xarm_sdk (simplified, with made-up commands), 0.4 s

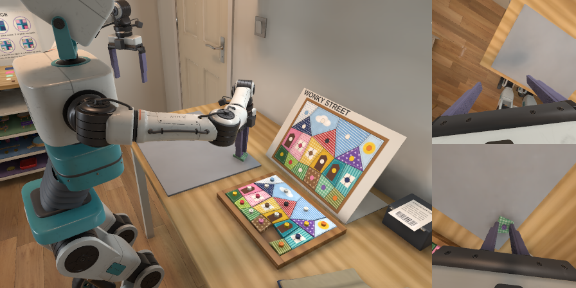R 574 -160 814, -1 0 -100, 93 36 -1, 30. L 332 280 1045, 0 0 -100, 50 -87 0, 128. Base. Camera -94 -908 1451, 50 69 -52, 81 -59 0
right.set_servo_cartesian([573.7, -160.1, 814.5, -179.6, 0.0, 111.3])
right.set_gripper_position(197)
left.set_servo_cartesian([332.1, 279.7, 1044.9, -179.9, -0.2, 30.1])
left.set_gripper_position(850)
base.move(0.0, 0.0, 0.0)

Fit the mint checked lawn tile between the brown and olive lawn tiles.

right.set_servo_cartesian([573.4, -159.8, 812.9, -179.6, 0.0, 111.3])
right.set_gripper_position(0)
